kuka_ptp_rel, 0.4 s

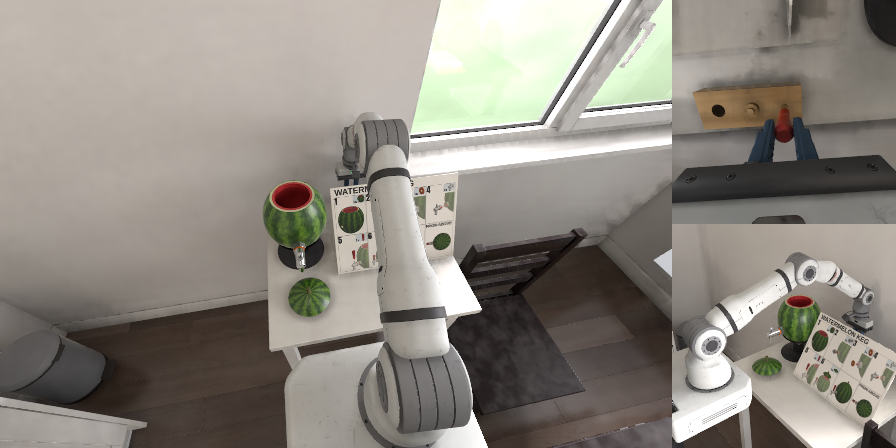R joints 4 63 63 0 54 -5, 754 -54 117, 0 0 -100, -1 100 0, 21. Torso joints 609. Base. Head -10 50. Camera 0 137 837, 63 -11 -77, -17 -98 0

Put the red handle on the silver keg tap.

PTP_REL {A1 -0.01, A2 -0.96, A3 0.22, A4 0.00, A5 0.75, A6 0.01}
GRIP(0.0)
